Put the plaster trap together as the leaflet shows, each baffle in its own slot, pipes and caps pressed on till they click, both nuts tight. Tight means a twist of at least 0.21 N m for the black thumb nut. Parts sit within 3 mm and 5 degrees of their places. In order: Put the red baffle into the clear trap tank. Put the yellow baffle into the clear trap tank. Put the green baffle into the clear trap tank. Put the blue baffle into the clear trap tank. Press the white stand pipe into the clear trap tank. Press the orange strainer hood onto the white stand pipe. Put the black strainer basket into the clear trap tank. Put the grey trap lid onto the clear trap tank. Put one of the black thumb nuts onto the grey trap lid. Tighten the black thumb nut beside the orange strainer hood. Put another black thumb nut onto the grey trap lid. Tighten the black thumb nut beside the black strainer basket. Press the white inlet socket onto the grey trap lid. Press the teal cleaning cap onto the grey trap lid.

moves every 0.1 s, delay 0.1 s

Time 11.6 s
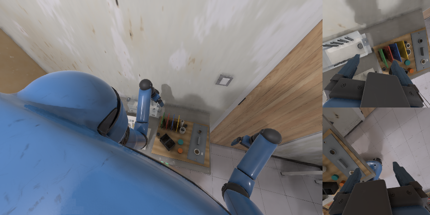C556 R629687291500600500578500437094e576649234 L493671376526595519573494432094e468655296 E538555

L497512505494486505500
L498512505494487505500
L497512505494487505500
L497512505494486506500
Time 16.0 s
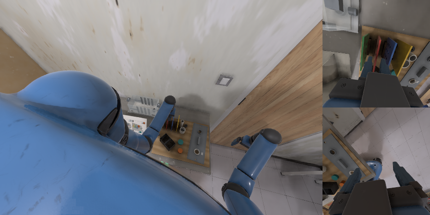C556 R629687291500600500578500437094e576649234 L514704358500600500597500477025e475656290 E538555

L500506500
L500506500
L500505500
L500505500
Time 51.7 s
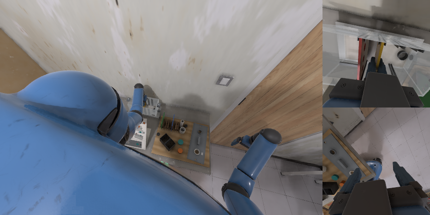C556 R629687291500600500578500437094e576649234 L456717403500600500597500477009e461641324 E538555

hold
L500501499500500500514
L500501499500500500509
hold
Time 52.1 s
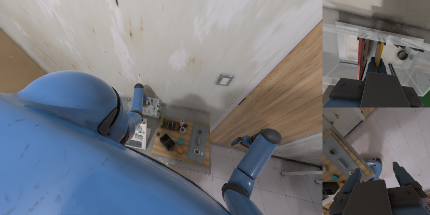C556 R629687291500600500578500437094e576649234 L456717403500600500597500477009e461641324 E538555

hold
L500499500
hold
L500497500
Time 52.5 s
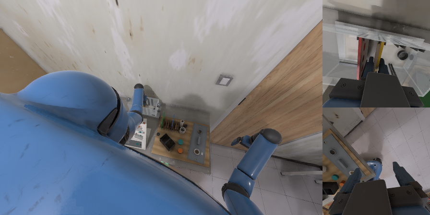C556 R629687291500600500578500437094e576649234 L456717402500600500597500477018e461642324 E538555

L500494500
L500490500
L499485500
L499480500
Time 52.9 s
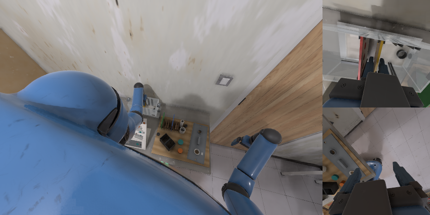C556 R629687291500600500578500437094e576649234 L456713403500600500597500477018e461642323 E538555

L500477499
L502477498
L505478497
L509481494
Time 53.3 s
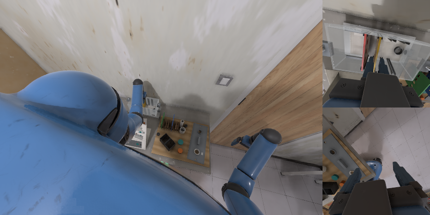C556 R629687291500600500578500437094e576649234 L457702402500600501597500477018e462643321 E538555

L517485488
L524489483
L529492480
L532494478499500500500
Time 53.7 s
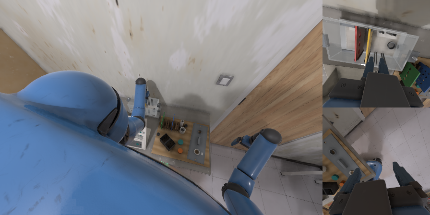C556 R629687291500600500578500437094e576649234 L465697396500600501597500477018e464646317 E538555

L533496476
L532497475
L531498474
L530500472
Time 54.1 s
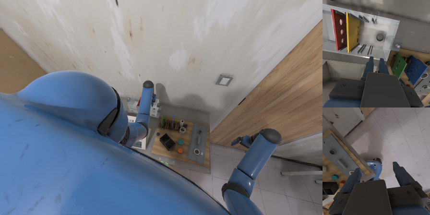C556 R629687291500600500578500437094e576649234 L479696385500600500597500477018e469650308 E538555

L529502471
L528503470
L528504470
L526506472
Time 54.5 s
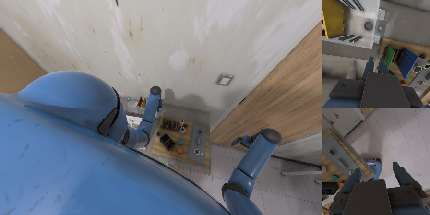C556 R629687291500600500578500437094e576649234 L492697372500600500597500477018e471654298 E538555

L522508477
L517510482
L512512488
L508511493
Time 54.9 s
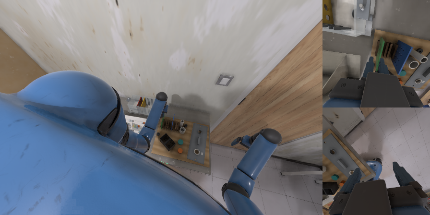C556 R629687291500600500578500437094e576649234 L501701363500600500597500477018e472656290 E538555

L505509497
L503506499
L501503499
hold
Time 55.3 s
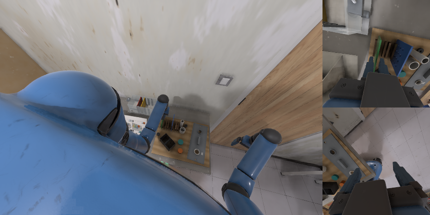C556 R629687291500600500578500437094e576649234 L503704361500600500597500477018e472656288 E538555

hold
L500500500
hold
L500501500
L500503500
L500504499
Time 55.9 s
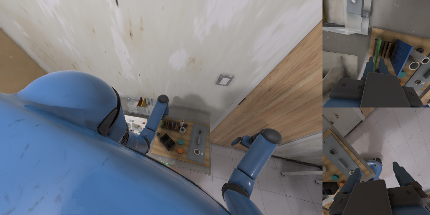C556 R629687291500600500578500437094e576649234 L503705361500600500597500477018e472656288 E538555

L500505499
L500505499
L500505500
L500506500
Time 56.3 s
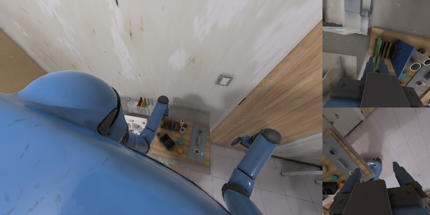C556 R629687291500600500578500437094e576649234 L503707361500600500597500477018e472656288 E538555

L500506500
L500505499
L500505500
L500505500
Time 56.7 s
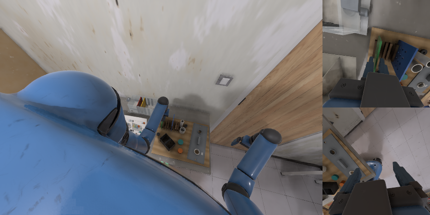C556 R629687291500600500578500437094e576649234 L503709361500600499597500477018e472656288 E538555

L500505500
L500505500
L500505500
L500505500
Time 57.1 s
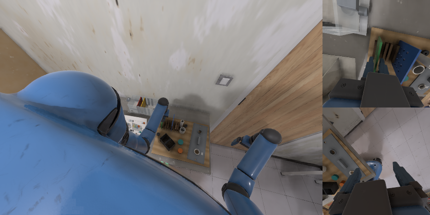C556 R629687291500600500578500437094e576649234 L503712361500600500597500477018e472656288 E538555

L500505500
L500505500
L500505500
L500505500
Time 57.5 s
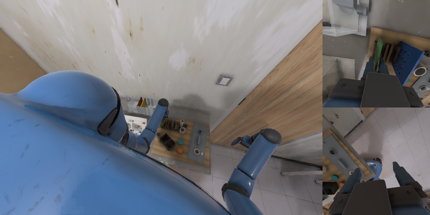C556 R629687291500600500578500437094e576649234 L503715361500600500597500477018e472656288 E538555

L500505500
L500505500
L501504500
hold
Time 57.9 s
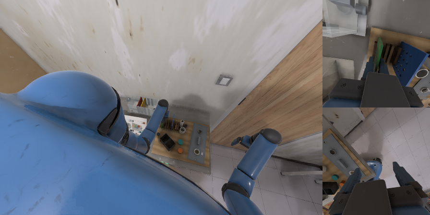C556 R629687291500600500578500437094e576649234 L503717361500600499597500477018e472656288 E538555

L500501500
L499500500500500500482
hold
hold
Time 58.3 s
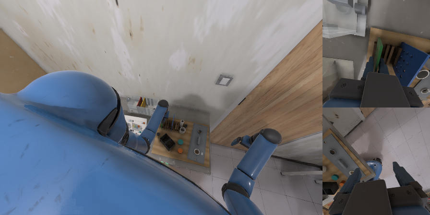C556 R629687291500600500578500437094e576649234 L504717361500600500597500477018e472656288 E538555

hold
hold
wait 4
L500499500
L501496500
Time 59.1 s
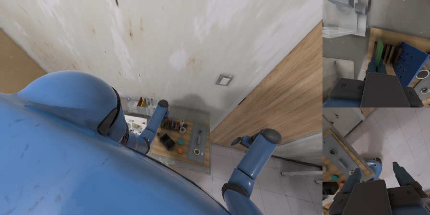C556 R629687291500600500578500437094e576649234 L504717361500600500597500477009e472656288 E538555

L501492500
L500487500
L499482500
L500479501
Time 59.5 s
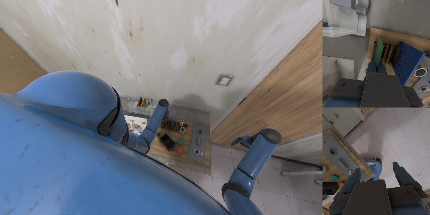C556 R629687291500600500578500437094e576649234 L504713361500600500597500477009e472656288 E538555

L501478501
L501477505
L501476509
L502474515501500500500
